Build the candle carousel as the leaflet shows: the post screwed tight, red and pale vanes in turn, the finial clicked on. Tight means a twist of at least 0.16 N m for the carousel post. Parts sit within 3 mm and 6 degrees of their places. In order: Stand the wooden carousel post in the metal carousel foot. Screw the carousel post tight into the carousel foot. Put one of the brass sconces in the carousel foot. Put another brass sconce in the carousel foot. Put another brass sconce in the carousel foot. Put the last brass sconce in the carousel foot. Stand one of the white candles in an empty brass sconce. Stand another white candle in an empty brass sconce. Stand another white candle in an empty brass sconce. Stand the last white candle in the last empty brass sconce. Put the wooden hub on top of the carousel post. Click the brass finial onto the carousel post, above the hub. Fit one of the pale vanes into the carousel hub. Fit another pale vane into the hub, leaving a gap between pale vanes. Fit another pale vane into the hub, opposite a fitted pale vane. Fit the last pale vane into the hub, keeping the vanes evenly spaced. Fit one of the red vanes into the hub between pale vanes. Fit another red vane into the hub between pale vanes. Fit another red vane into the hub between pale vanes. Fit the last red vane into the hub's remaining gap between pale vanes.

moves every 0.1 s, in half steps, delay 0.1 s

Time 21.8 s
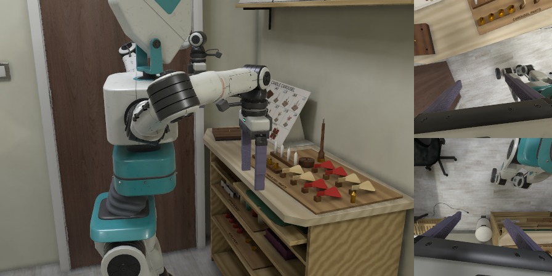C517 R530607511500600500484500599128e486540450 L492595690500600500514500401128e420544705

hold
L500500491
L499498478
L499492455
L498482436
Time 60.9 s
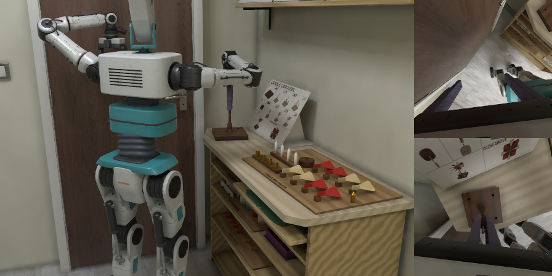C517 R530624789500600500461500408012e550571719 L383576787500600501589500454128e318520751

R502500499500562500515
R500500500500534500512
hold
R500500500500502500500
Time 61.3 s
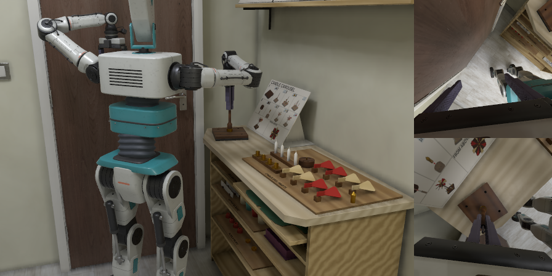C517 R530624789500600500436500423014e549571719 L383576787500600501589500454128e318520751

hold
R500500500
R500500500500494500500
R500500500500474500500
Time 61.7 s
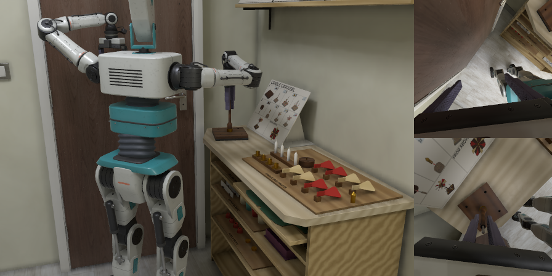C517 R530624789500600500437500422024e549571719 L383576787500600501589500454128e318520751

R500498500500452500500
R500498500500426500500
R500500500500406500500
R500500500500400500500
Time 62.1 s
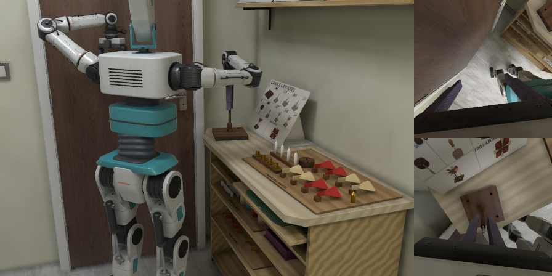C517 R530624789500600500485500401024e550571719 L383576787500600501589500454128e318520751

R500500500500398500500
R500500500502396499500
R500500500502398499500
R500500500500398500500
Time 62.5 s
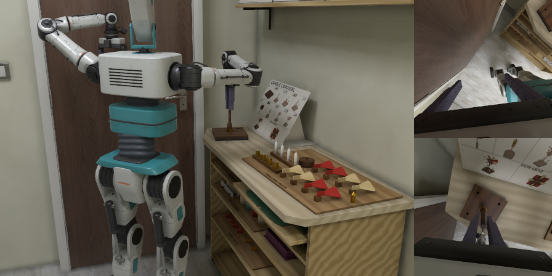C517 R530624790500600500559500419024e550570718 L383576787500600501589500454128e318520751

R500500500500398500500
R500500500500398500500
R500500500500396500500
R501500502500396500500
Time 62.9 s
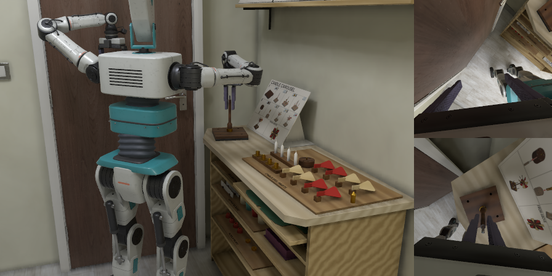C517 R530623790500600500597500475024e550569718 L383576787500600501589500454128e318520751

R500500500500398500500
R500500500500398500500
R500500500500398500500
R500500500500398500500
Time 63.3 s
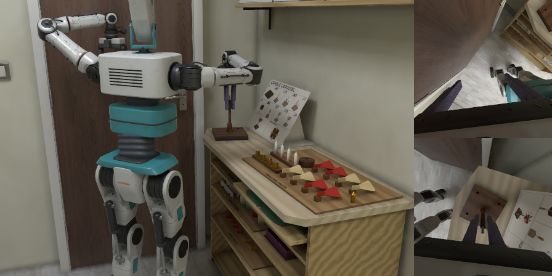C517 R529624791500600500586500551024e550568718 L383576787500600501589500454128e318520751

R500500500500396500500
R500500500500396500500
R499500498500398500500
R499500498500398500500
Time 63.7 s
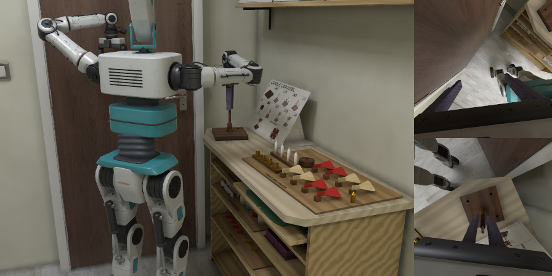C517 R529624791500600500525500597024e550568718 L383576787500600501589500454128e318520751

R500500500500398500500
R500500500500398500500
R500500500500396500500
R500500500500396500500
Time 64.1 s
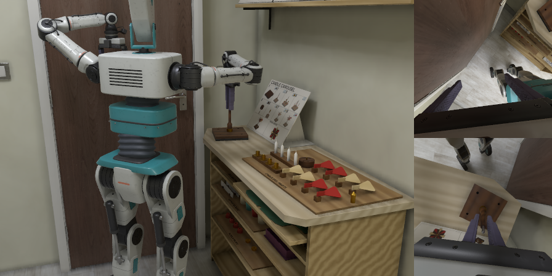C517 R528624790500600500441499580024e550567718 L383576787500600501589500454128e318520751

R500500500500402500500
R500500500500418500500
R500500500500438500476
R500500500500466500500
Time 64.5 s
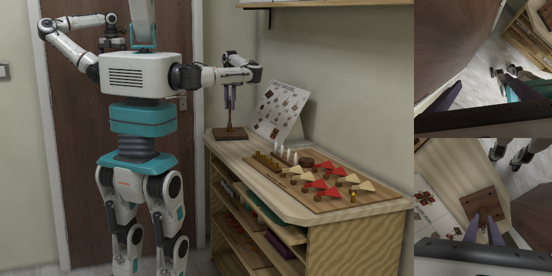C517 R528624789499600500406499535024e550567718 L383576787500600501589500454128e318520751

hold
hold
R500500500500500500500
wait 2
R500500500500524500500
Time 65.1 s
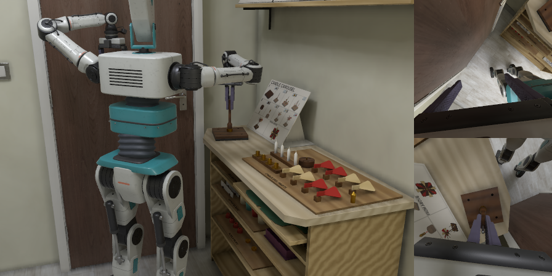C517 R529624789500600500403500526012e550567718 L383576787500600501589500454128e318520751

R500500500500552500500
R500500500500576500500
R500500500500594500500
R500500500500600500500
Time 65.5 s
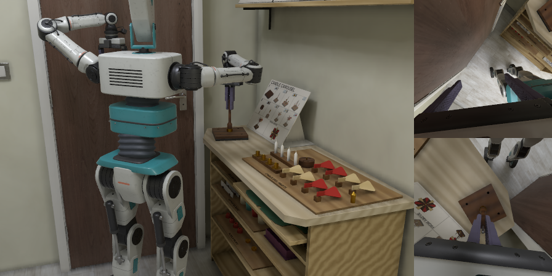C517 R528624789500600500424500565012e550567718 L383576787500600501589500454128e318520751

R500500500500602500500e502494499
R500500500500604500500
R500500500500604500500
R500500500500602500500
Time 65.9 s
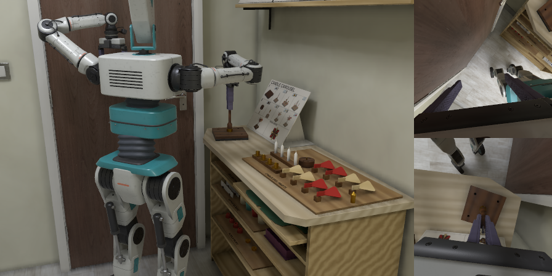C517 R528624790500600500482500598012e550567718 L383576787500600501589500454128e318521751

R502500499500602500500
R502500499500602500500
R500500500500604500500
R499500498500604500500
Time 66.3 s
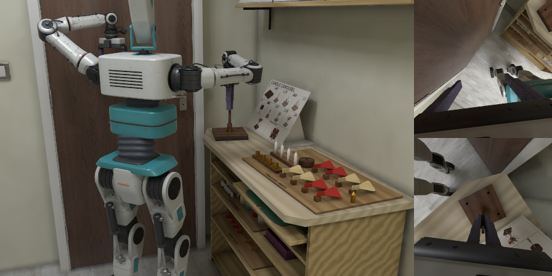C517 R529624791500600500564500577012e550567718 L383576787500600501589500454128e318520751

R499500498500602500500
R500500500500602500500
R500500500500604500500
R500500500500604500500
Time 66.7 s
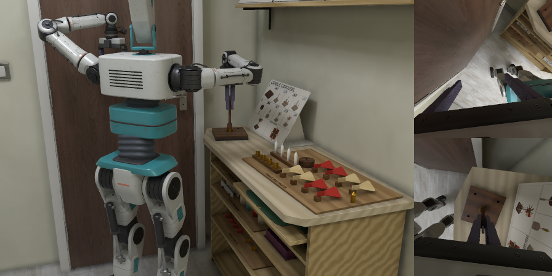C517 R530624791500600500600500508012e550568718 L383576787500600501589500454128e318520751

R500500500500602500500
R499500498500602500500
R499500498500602500500
R500500500500604500500
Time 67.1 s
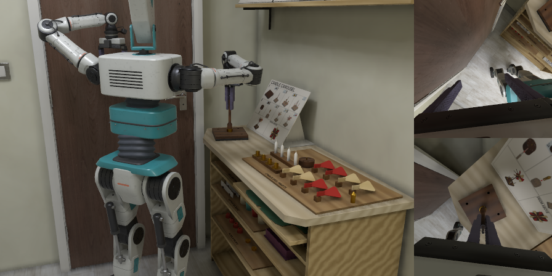C517 R530624790500600500582500443012e550569718 L383576787500600501589500454128e318520751

R500500500500604500500
R500500500500602500500
R498500501500602500500
R500500500500604500500
